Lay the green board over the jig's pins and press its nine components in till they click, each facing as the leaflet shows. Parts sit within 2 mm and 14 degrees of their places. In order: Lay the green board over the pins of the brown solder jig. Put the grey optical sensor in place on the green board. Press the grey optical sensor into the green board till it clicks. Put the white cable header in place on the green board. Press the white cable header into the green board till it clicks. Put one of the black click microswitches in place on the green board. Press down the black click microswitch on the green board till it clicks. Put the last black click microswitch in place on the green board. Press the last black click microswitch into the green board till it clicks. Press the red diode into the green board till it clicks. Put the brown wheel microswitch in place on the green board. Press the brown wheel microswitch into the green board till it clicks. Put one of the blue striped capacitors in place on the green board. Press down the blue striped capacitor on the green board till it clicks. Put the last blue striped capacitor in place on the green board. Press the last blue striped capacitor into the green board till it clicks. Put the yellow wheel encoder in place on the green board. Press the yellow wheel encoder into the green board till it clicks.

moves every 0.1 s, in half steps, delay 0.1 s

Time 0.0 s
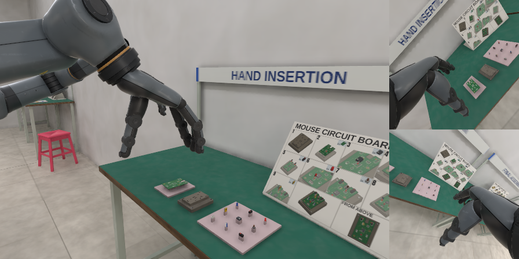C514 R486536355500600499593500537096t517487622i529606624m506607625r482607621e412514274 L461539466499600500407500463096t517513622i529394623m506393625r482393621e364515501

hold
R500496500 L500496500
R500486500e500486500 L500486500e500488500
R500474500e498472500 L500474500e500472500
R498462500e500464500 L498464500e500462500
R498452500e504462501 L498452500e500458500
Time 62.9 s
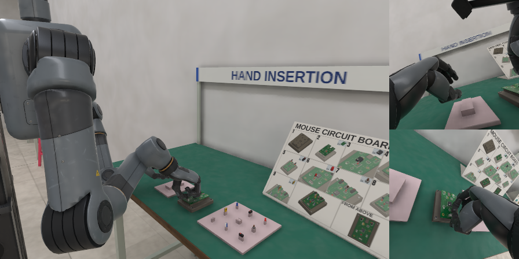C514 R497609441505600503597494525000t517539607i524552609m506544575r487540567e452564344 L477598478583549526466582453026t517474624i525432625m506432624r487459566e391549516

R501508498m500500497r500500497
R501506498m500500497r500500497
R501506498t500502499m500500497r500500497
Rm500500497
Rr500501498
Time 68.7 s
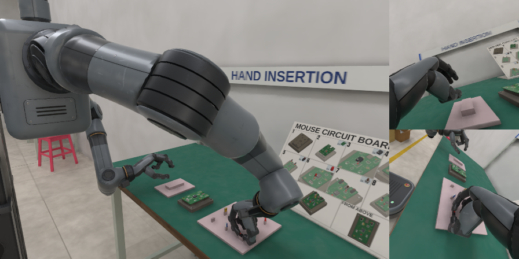C514 R534614397498600505467495594004t517530607i525557609m506544575r487540566e497511327 L476598478583549526466582453026t517474624i525432625m506432624r487459566e391549516

R498496499t500503499i500498499r500500497
R498490499m500500497
R498484499r500501498
R500478500m500500498
R499482502i500498499
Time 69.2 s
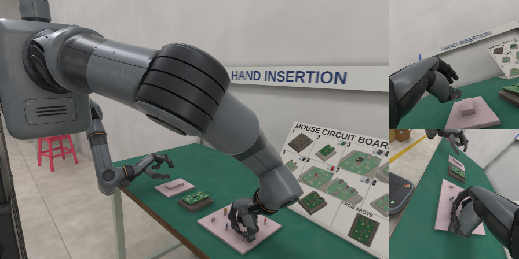C514 R534612397498600505467495594002t517531607i525557609m506544571r487541563e497509326 L477598478583549526466582453026t517474624i525432625m506432624r487459566e391549516

hold
R500498500
hold
hold
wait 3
R497498505500504500500
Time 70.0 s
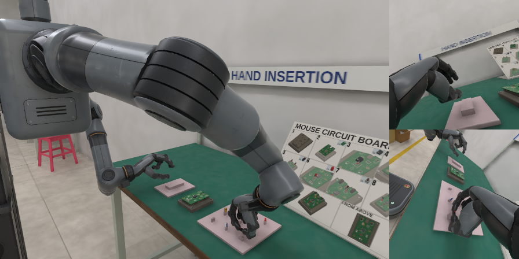C514 R534610397498600505467495594002t517531607i525557609m506544570r487541562e497508326 L477598478583549526466582453026t517474624i525432625m506432624r487459566e391549516

R496496514500510500500
R490496526497520501500i500499500
R485496537497528501500m500500501
R482496544498534499500r500500501
R480496548499540497500
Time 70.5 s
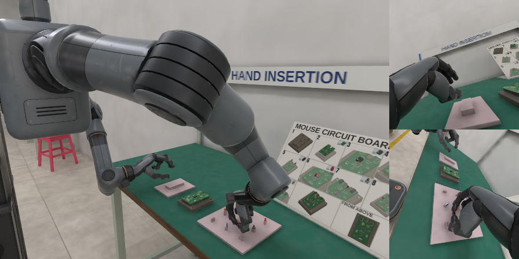C514 R531609405498600503487497599002t517532607i525557609m506544571r487541563e497505325 L477598478583549526466582453026t517474624i525432625m506432624r487459566e391549516

R480496548499538497500e511476510
R481496542501530498500
R482496534502524501500t501501500
R479500532502522501500m500500501
R481500531501524498500
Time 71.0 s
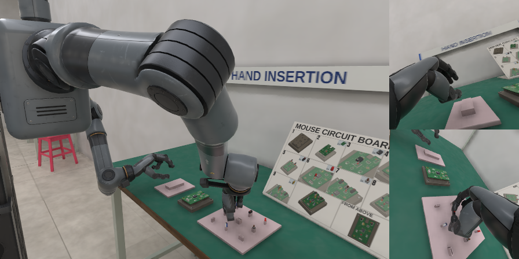C514 R526608416499600503515497599002t517531607i525557609m506544571r487541563e497506326 L477598478583549526466582453026t517474624i525432625m506432624r487459566e391549516

R483500532501526498500
R477502549500538500500
R468502573500554500500
R466500583499564497500
R466500583500568496500
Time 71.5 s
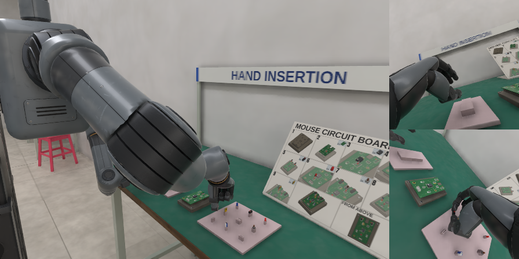C514 R519609431500600502553498585003t518531607i525557609m506544572r487541563e485534326 L477598478583549526466582453026t517474624i525432625m506432624r487459566e391549516

R462502582502566496500
R461504579501564498500e448606593
R465504572499556497500
R471504562499546497500
R476506548501536498500
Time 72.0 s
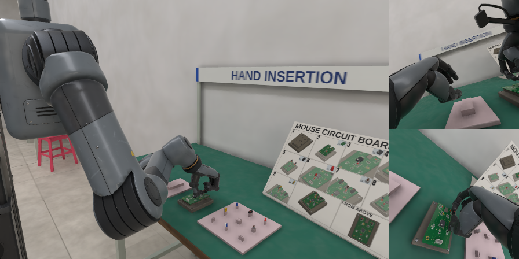C514 R510609451503600502590496544003t518531607i525557609m506544572r487541563e472560349 L477598478583549526466582453026t517474624i525432625m506432624r487459566e391549516

R481506535501526498500 L500500500501500498500
R489506519500514500500
R497506507500506500500
hold
hold
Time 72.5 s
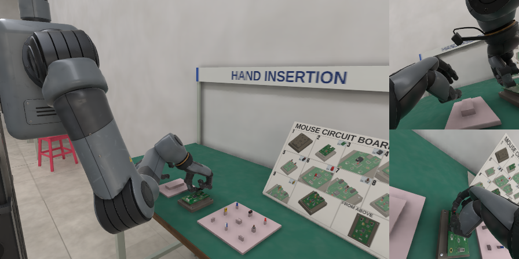C514 R508611456504600502595495531003t518531607i525557609m506544572r487541563e468564357 L477598478583548526467582453026t517474624i525432625m506432624r487459566e391549516

hold
hold
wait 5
L505500503502504501500
L512498508504508502500
L524496515506514501500e517476521
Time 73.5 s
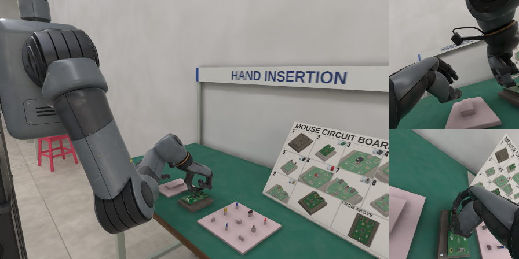C514 R508611456504600502595495532003t518531607i525557609m506544572r487541563e468564357 L478598478584549525465583456026t517474624i525432625m506432624r487459566e391548517

L533494520507520499500e523466526
L544494525511526501500
L551494524513530501500
L554494516513532501500
R500500500 L555496510513532501500
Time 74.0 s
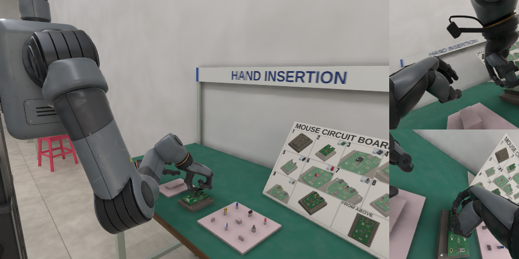C514 R508611456504600502595495532003t518531607i525557609m506544572r487541563e468564357 L490596483588547508457586474026t517474624i525432625m506432624r487459566e398538524

L552498506511528501500
L545498503508524502500
L532496502506518501500
L522496501504512500500e523482502
hold
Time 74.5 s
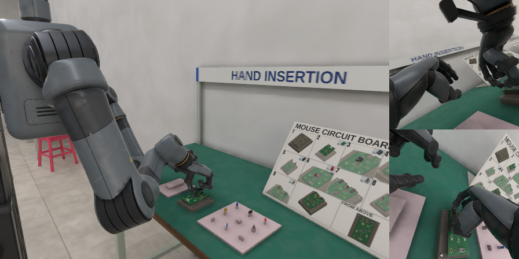C514 R508611456504600502595495532003t518531607i525557609m506544572r487541563e468564357 L501596484588547494453588490026t517474624i525432625m506432624r487459566e406532525

hold
hold
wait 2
R502502501
R503504499500498500500
hold
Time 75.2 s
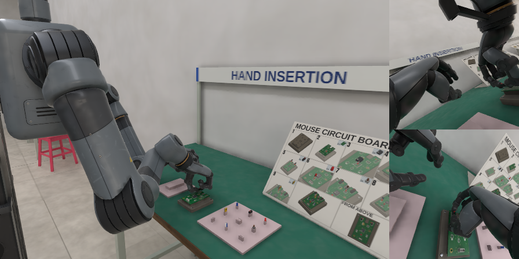C514 R508611456504600502595495532003t518531607i525557609m506544572r487541563e469564357 L501596484588547494453587490026t517474624i525432625m506432624r487459566e407531525

R500502500500498500500
hold
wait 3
R503498499
R503500499
hold
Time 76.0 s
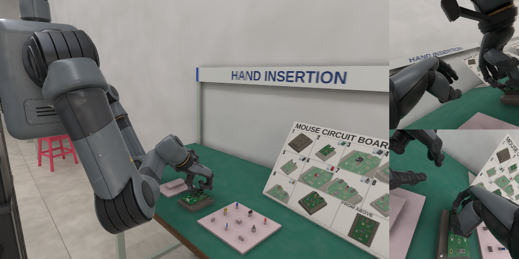C514 R508611456504600502594495533003t518531607i525557609m506544572r487541563e469563357 L501596484588547494453587490026t517474624i525432625m506432624r487459566e407531525

hold
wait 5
R498498499
hold
R500500500
R500502500
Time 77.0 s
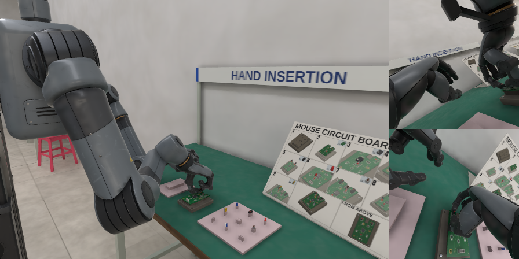C514 R508611456504600502594495533003t518531607i525557609m506544572r487541563e469563356 L501596484588547494453587490026t517474624i525432625m506432624r487459566e407531525

hold
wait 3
R500498500
R500496500
R500498500
R500502500
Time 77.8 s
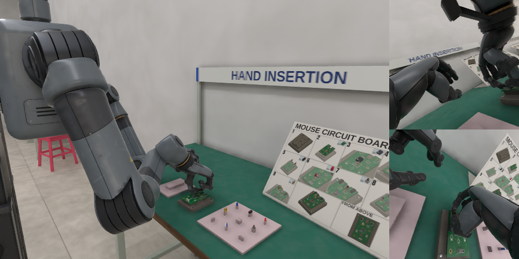C514 R508611456504600502594496533003t518531607i525557609m506544572r487541563e469564357 L501596484588547494453587490026t517474624i525432625m506432624r487459566e407531525

hold
hold
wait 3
Rt500501500i500499500
Rt500501500i500499500
Rt500499500i500501500
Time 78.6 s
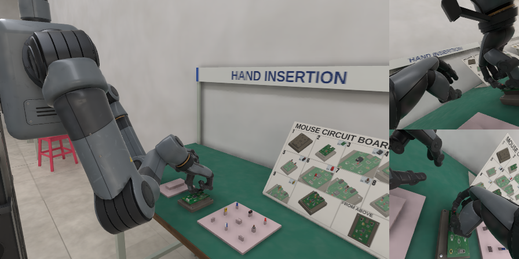C514 R508612456504600502594496533003t517531607i525557609m506544572r487541563e469564357 L501596484588547494453587490026t517474624i525432625m506432624r487459566e407531525

Rt500498500i500502500
Rt500497500i500503500
Rt500497500i500503500
Rt500499500i500504500m500500501r500500501
Rt500501500m500500502r500499502
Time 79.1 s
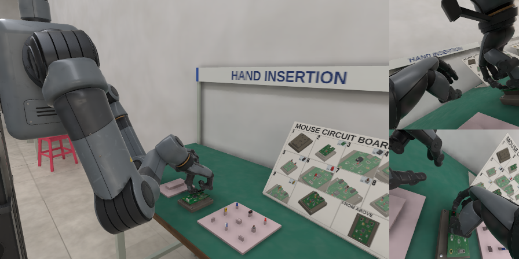C514 R508612456504600502594495533008t517528607i525561609m506544572r487541564e469564357 L501596484588547494453587490026t517474624i525432625m506432624r487459566e407531525

Rm500500502r500499503
Rm500500502
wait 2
R500496500
R500490500
R500488500
